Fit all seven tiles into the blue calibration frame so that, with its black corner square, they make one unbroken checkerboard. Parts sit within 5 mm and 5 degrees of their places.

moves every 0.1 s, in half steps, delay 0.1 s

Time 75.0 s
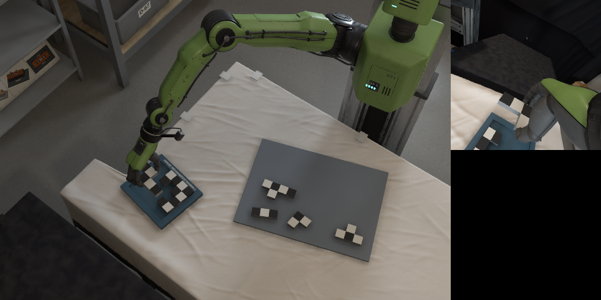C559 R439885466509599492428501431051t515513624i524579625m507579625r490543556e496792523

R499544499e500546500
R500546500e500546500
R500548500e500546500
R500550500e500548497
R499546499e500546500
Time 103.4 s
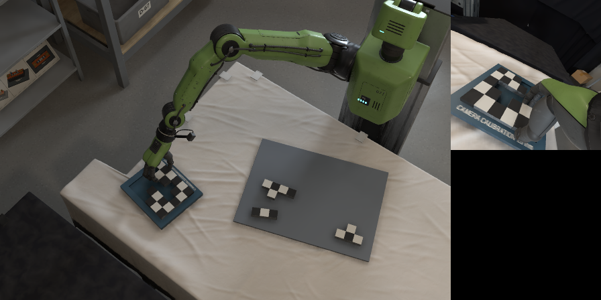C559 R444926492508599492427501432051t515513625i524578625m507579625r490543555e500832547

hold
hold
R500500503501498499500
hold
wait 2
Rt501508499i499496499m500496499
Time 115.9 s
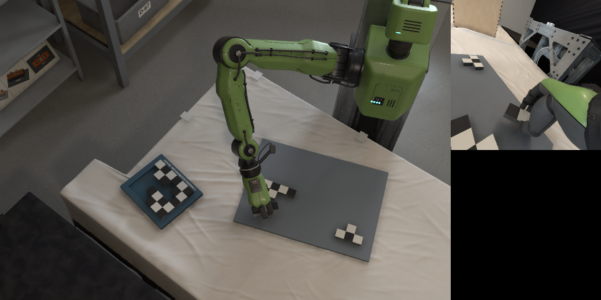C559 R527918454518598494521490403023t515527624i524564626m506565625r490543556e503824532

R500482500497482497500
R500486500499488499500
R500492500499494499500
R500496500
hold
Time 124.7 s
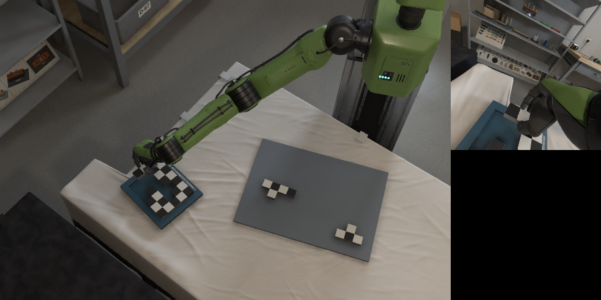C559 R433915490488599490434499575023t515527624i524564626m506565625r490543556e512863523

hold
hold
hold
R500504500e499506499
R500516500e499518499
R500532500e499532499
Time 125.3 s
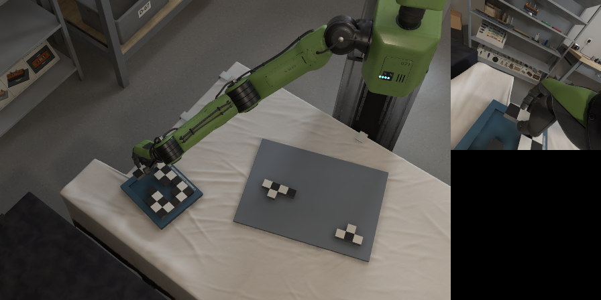C559 R433916491489599490433500574023t515527624i524564626m506565625r490543556e512863522

R500540500e500540500
R500536500e499538499
R500518500e499524499
Rt501515496
R503498500500500500500
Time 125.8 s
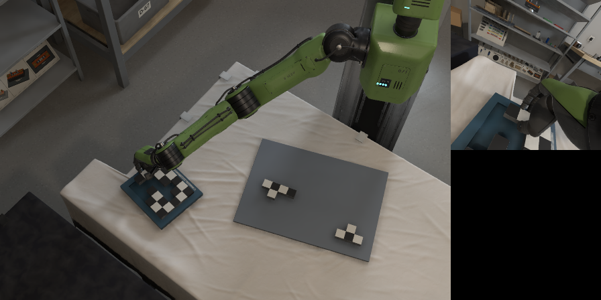C559 R433924491489599490433500574023t515527624i524564626m506565625r490543556e512871522

R503500500
hold
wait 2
R501498499
R503500497
R503500497499500501500
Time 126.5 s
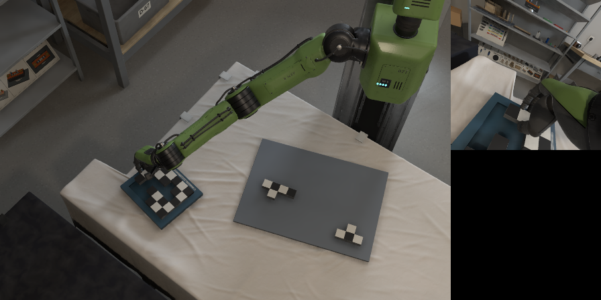C559 R433924490489599490433500574023t515527624i524564626m506565625r490543556e512871522

hold
hold
hold
R503500500500500500500
R504502501
hold
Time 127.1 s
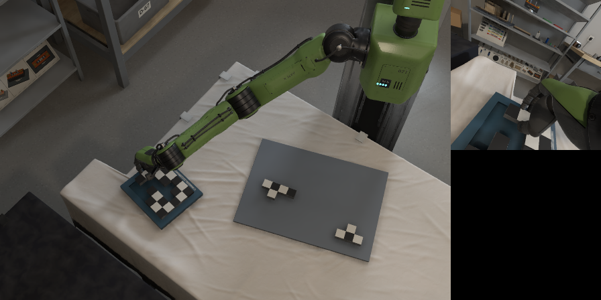C559 R433924490488599490433500574023t514527624i524564626m506565625r490543556e512872522

R501500501500500500500
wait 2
R500502500
R500506500e500508500
R501508499e500510500
hold
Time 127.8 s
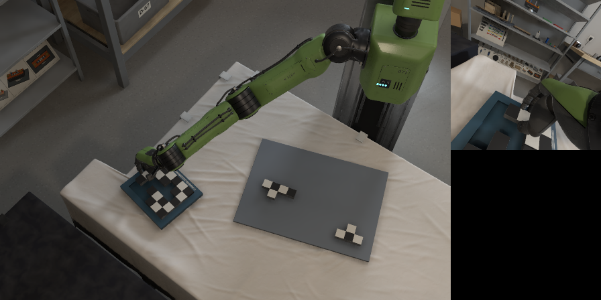C559 R433925490488599490433499574023t514527624i524564626m506565625r490543556e512873523

hold
hold
hold
R500500503500502500500
hold
hold
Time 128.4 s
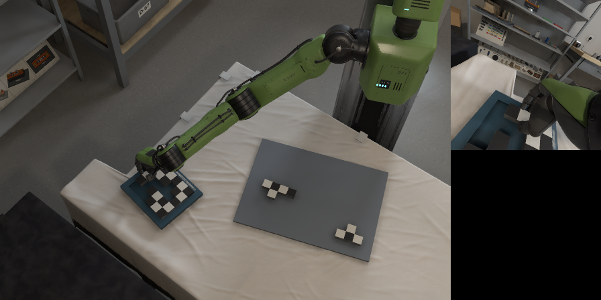C559 R433926490488599490434499575023t514527624i524564626m506565625r490543556e512873523

R500498500
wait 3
Rt501507499i500496499m500498500
Rt501500500i500499500m500499500
Rt500499500i500502500m500501500
Rt500498500i500503500m500503500
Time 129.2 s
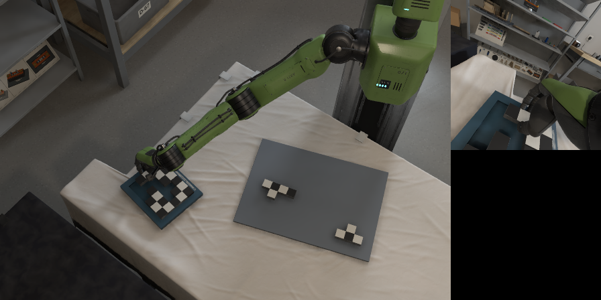C559 R433925490488599490434499575025t515525625i524565626m506565625r490543556e512873523

Rt500497500i500504500m500504500
Rt500496500i500506500m500505500r500499502
Rt500498500m500503500r500498506
Rr500498508
Rt501500500m501501500
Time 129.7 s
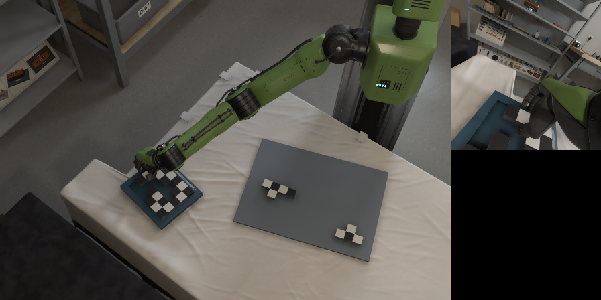C559 R433925490488599490434499575035t514522625i524572626m506571625r490541560e512873523

Rr500499504
hold
Rr500500502
R500496500
R500490500
R500484500
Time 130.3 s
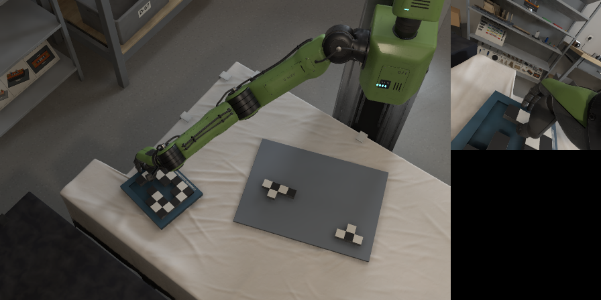C559 R433925490488599490434499575035t515522625i524572626m507572625r490540566e512873523

R500478500501500501500
R500472500503500500500
R500464500
R501456499503502500500
R501450499
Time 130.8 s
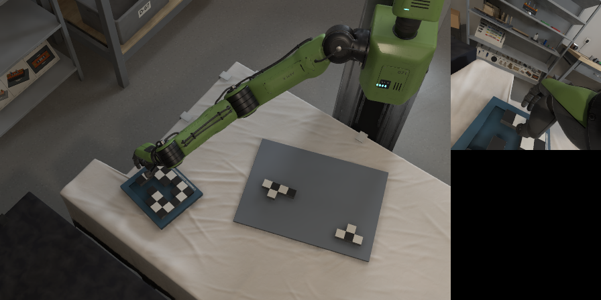C559 R433918490488599492434498575035t515522625i524572626m507572625r490540566e511872523

R501452499
R500458500
R501470501
hold
R500496500500500500500
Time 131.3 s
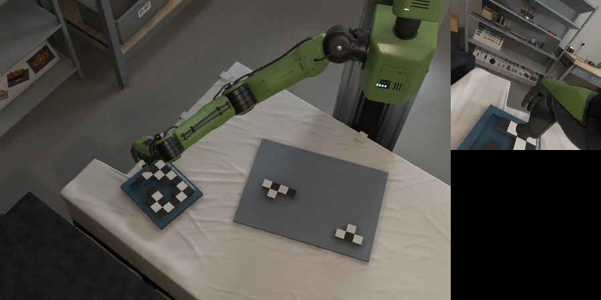C559 R433908490488599493435497576035t515522625i524572626m507572625r490540566e509869524

R500500500
hold
R501500501 B499500504
B498500513
B496500527
R501498499 B494500541
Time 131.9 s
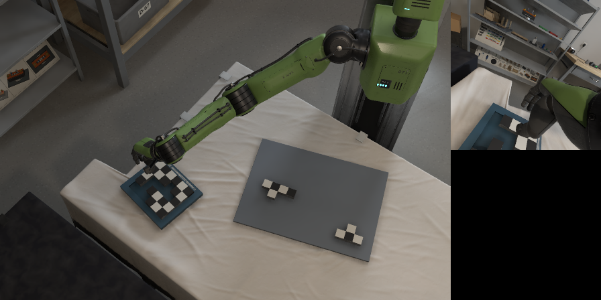C559 R435908487488599493433497574035t515522625i524572626m507572625r490540566e509869523

R503498497 B492500553
B490499562
R503500497 B488499570
B488499576
B488499578
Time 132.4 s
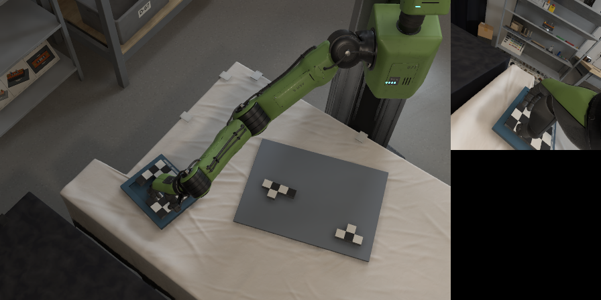C559 R454908452490599490419497558035t515522625i524572626m507572625r490540566e518869505

B488499578
B488499574
B489499569
B490499560
B492500550
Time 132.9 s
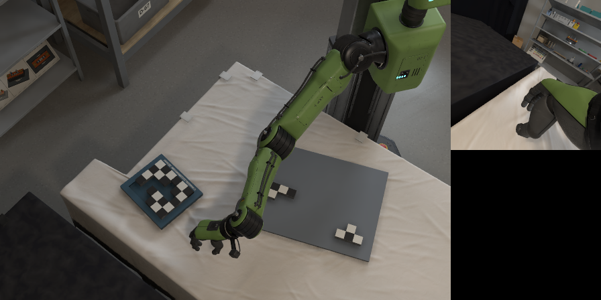C559 R488908415493599488406497534035t515522625i524572626m507572625r490540566e536869483

R499500501 B494500537
B496500524
R497500500
R496500501
hold
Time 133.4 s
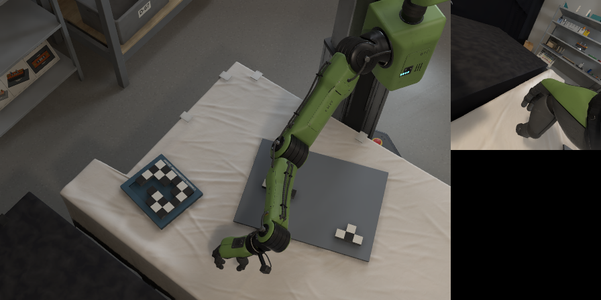C559 R502908404494599487403497525035t515522625i524572626m507572625r490540566e545869475

hold
hold
hold
R500490500e500490500
R500472500e500474500
R500456500e500460500
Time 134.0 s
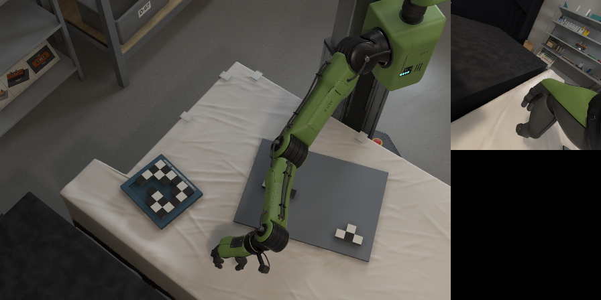C559 R501907405494599488403497525035t515522625i524572626m507572625r490540566e545868475

R501452501e500456500
R501458501e500456500
R501472501e501466501
Re500484500
R500498500
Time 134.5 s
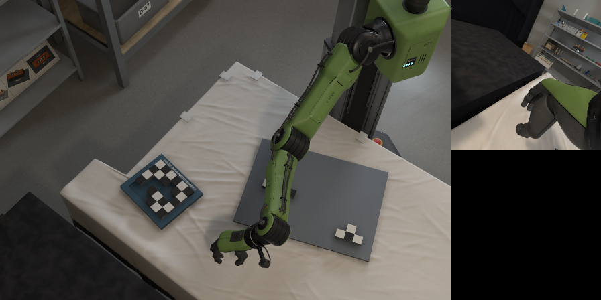C559 R501897405494599487403497525035t515522625i524572626m507572625r490540566e545857475

hold
hold
hold
R508500497500496500500t500495500i500505500m500505500
R520504494501490501500t500486500i500514500m500514500
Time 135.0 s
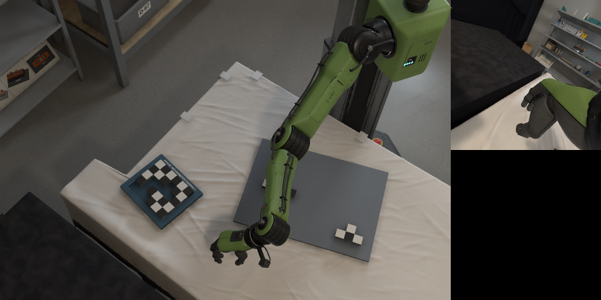C559 R501896405494599488403497525035t515522625i524572626m507572625r490540566e545857475

R534506488501482501500t500484500i500516500m500516500
R544508484500478503500
R552508481500474503500
R559512483503470503500
R564512484503468503500
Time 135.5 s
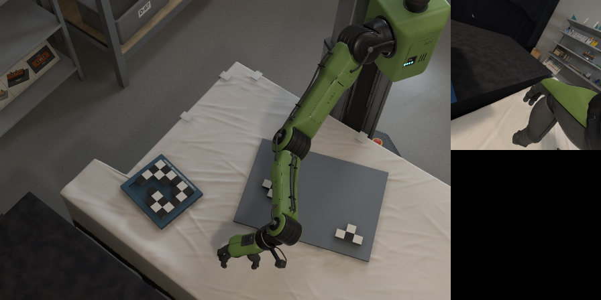C559 R510898401494599487401495510068t515505625i524589626m507589625r490540566e546862477

R566512487500468503500
R569512490500468503500
R571512494501470501500
R574512500501470501500
R576510502501470501500
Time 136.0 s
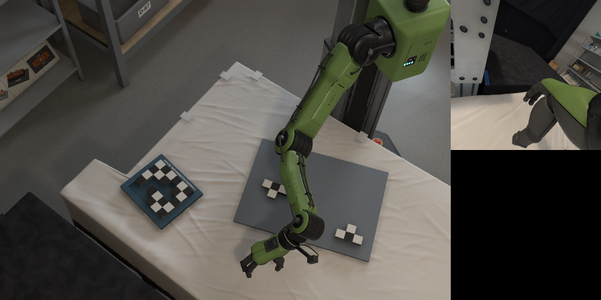C559 R527901399495599487402492481069t515505625i524589626m507589625r490540566e549869481

R578512507501468501500
R579514511500468500500
R579514514500470500500
R579512517501470499500
R579512522501468499500
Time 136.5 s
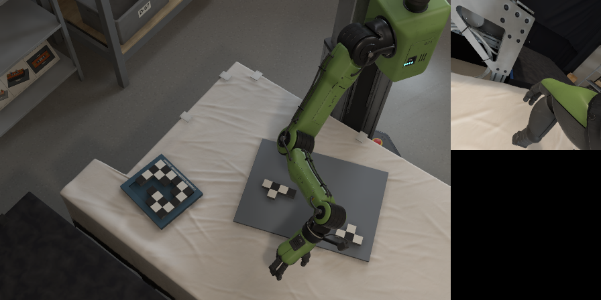C559 R546904401497599486411491455069t515505625i524589626m507589625r490540566e551877488

R579512528501468499500
R579514533501470499500
R579516539501470499500
R578518546501470499500
R575516552501470499500
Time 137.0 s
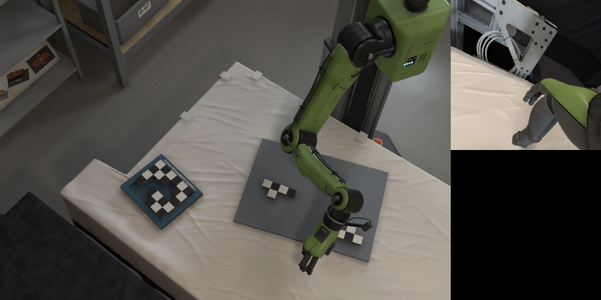C559 R566908409501599487427492432069t515505625i524589626m507589625r490540566e555885495

R571516556501472496500
R568516559501474496500
R563514565503474497500
R558514566506476497500
R550514563506478497500
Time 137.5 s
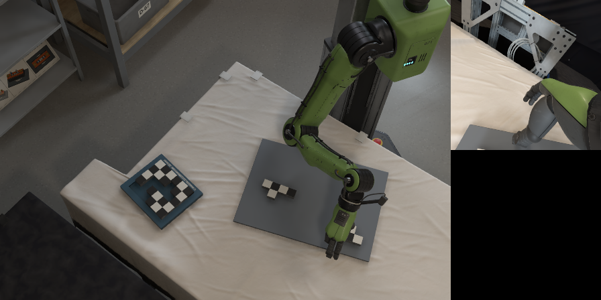C559 R583911423507599489447494415069t515505625i524589626m507589625r490540566e557892508

R541514558503482497500
R530510546503486497500
R521508532503490497500
R513504518
hold
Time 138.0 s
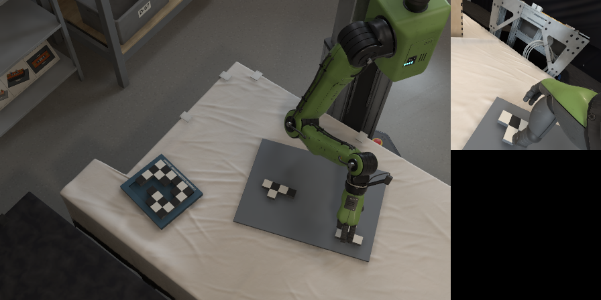C559 R593914436510599493460498408069t515505625i524589626m507589625r490540566e559896518

hold
hold
hold
R501500499
hold
hold
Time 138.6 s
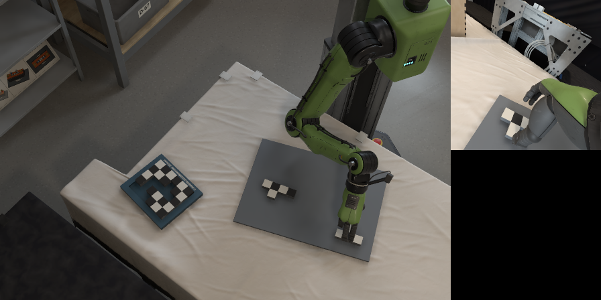C559 R593914437511599494461498408069t515505625i524589626m507589625r490540566e560896519

hold
R501512501500498500500
R503524503500496500500
R501534501501494499500
R501536499
R500536500501496499500
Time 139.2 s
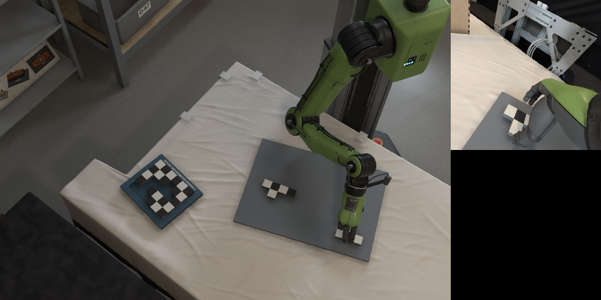C559 R594919437511599495463499407069t515505625i524589626m507589625r490540566e560896521

R500532500
R501524501
R501518501500498500500
R500512500
R501506499500500500500
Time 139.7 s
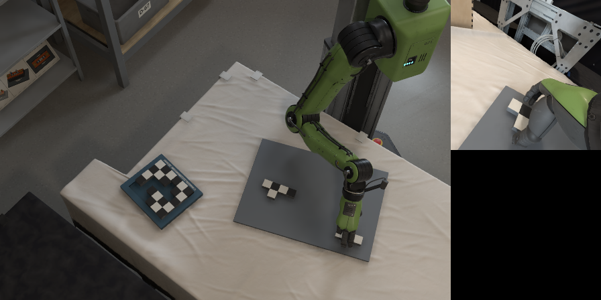C559 R594926437512599496466500406069t515505625i524589626m507589625r490540566e560897524

R501502499
hold
hold
Rt500504500i500498500m500496500
Rt500505500i500497500m500495500
Ri500497500m500495500
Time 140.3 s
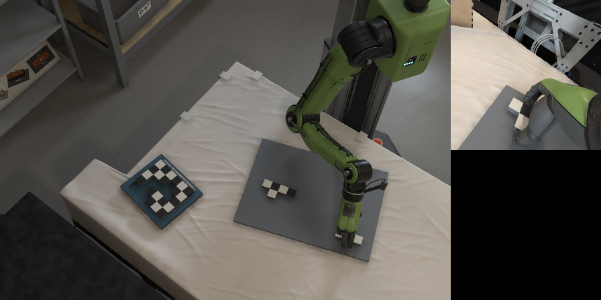C559 R594927437512599496465500406066t515507625i524588626m507587625r490540566e561897524

Rt500504500i500497500m500495500
Rt500504500i500496500m500495500
Rt500504500m500495500
Rt500504500i500496500m500495500
Rt500499500i500496500m499500500
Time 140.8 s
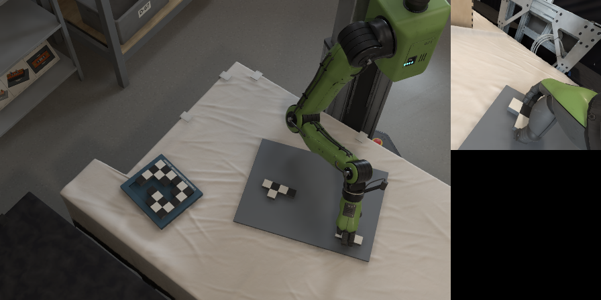C559 R594927437512599496465500406055t515512625i524583626m507580625r490540566e561897524

Ri500496500
Ri500495500
Rt500501500i500499500m500499500
Rt500507499i499497499m501496499r500500499
Rt501513499i499495499m500494499r500500497
Rt501515499i499493499m500493499
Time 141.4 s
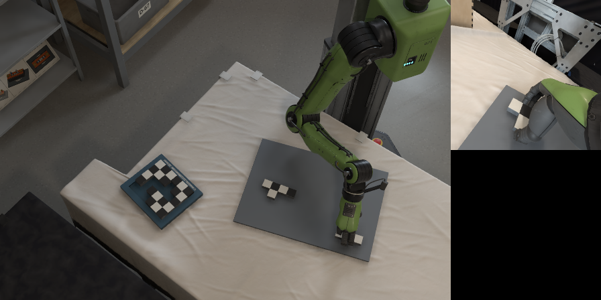C559 R594927437512599496465500406052t515512624i524579625m506579625r490540566e561897524

Rr500500497
Rt500515498i500491499m500492498r500500497
hold
Rr500500497
hold
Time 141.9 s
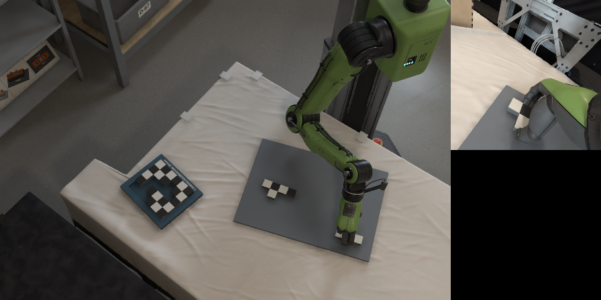C559 R594927437512599496465500406051t515512624i524578625m506578625r490540561e561897524

Rt501516498i499492499r500501497
hold
R500498500
R500492500r500501498
R500482500499502501500
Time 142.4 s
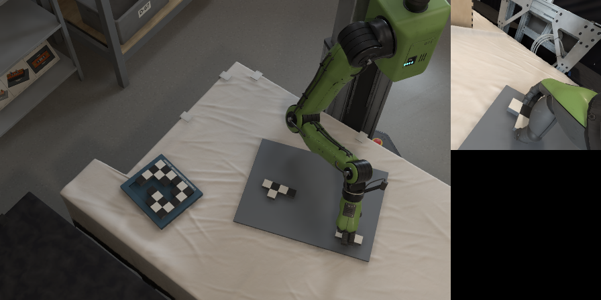C559 R594927437512599496465500406051t515512624i524578625m506578625r490542557e561897524

R500472500500504500500
R500464500500506500500
R503458500499506501500
R501458499499504501500
R501468499501504501500
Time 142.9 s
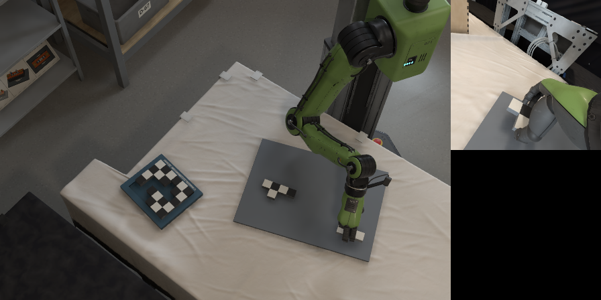C559 R594918437512599494462499408051t515512624i524578625m506578625r490542556e560897521

R500478500501504501500
R500488500
Rt502516498r500501500
hold
hold
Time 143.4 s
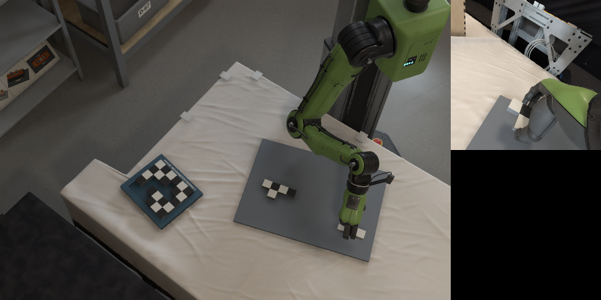C559 R594914437511599495460500408051t515512624i524578625m506578625r490543556e561896518

B501500498
B503500490
B506500478
B510500465
B513499454
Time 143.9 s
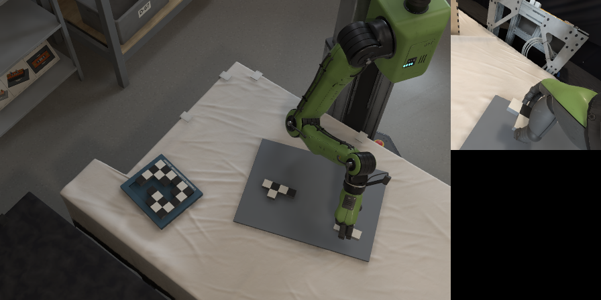C559 R589914437511599494456500410051t515512624i524578625m506578625r490543556e560896519

R500500500 B516499444
R499500501 B519499436
B521499429
B522498422
B523498418
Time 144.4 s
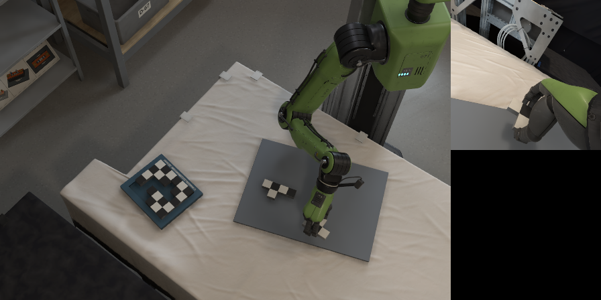C559 R565914439509599492438499422051t516512624i524578625m506578625r490543556e554896525

B524498418
B524498418
B523498420
B522498423
B521498429
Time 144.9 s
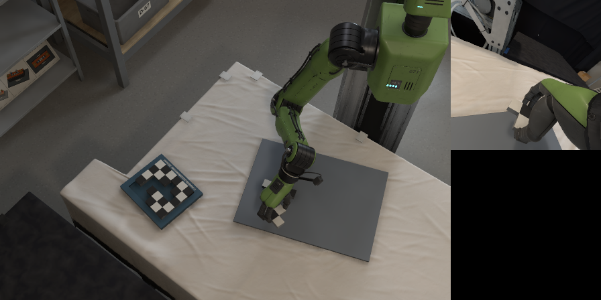C559 R533914451506599490418500443051t515512624i524578625m506578625r490543556e548896536

B519499436
B517499445
B514499454
R500498500 B510499464
B506499476
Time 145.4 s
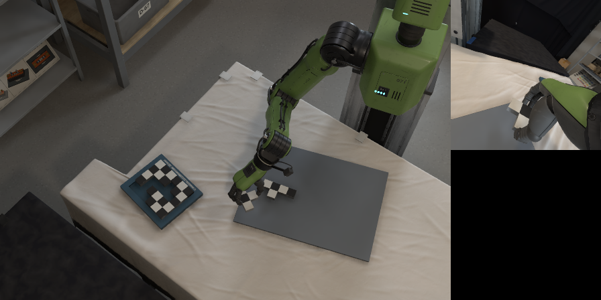C559 R514914464504599489408500462051t515512624i524578625m506578625r490543556e546896545

B503499489
R501498499
hold
hold
hold
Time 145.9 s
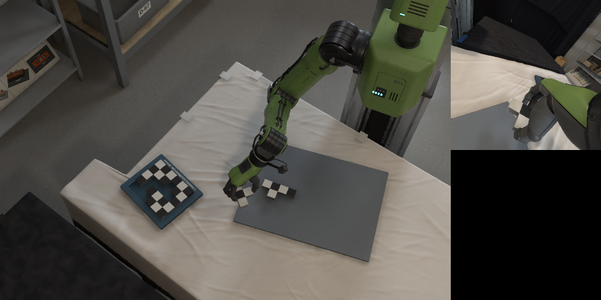C559 R511914467504599489407500464051t515512624i524578625m506578625r490543556e546896547

R487498501499500504500 B500500500
R472496503497502509500
R453494507497504511500
R438492509496504516500
R425488513494504520500
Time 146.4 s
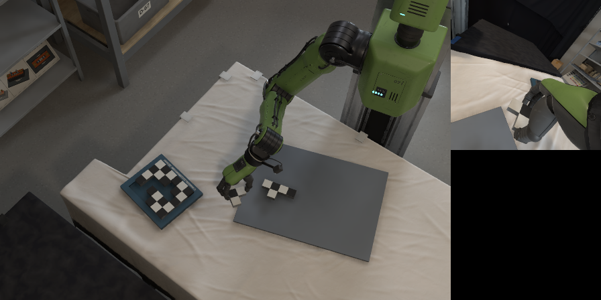C559 R504913467498599487406493466051t516512624i524578625m506578625r490543556e542894549

R418486517493504521500
R415484520493502521500
R415484526496502521500
R415482529497502520500
R415480532497500520500
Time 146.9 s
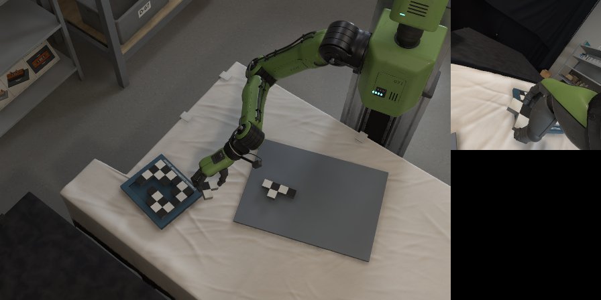C559 R483910473480596483408475469051t516512624i524578625m506578625r490543556e529882559

R415478532497498520500
R418478532497496517500
R422480530499492516500
R425480527500488514500
R434482524500484511500
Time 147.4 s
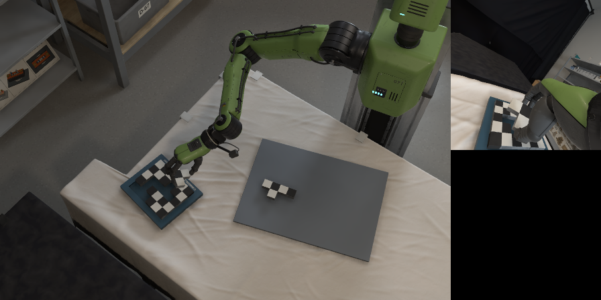C559 R461905481466592480415461465051t516512624i524578625m506578625r490543556e515863569

R442484522500482506500
R446484517500482503500
R446482514503482500500
R448480513504484499500
R449478512506486497500
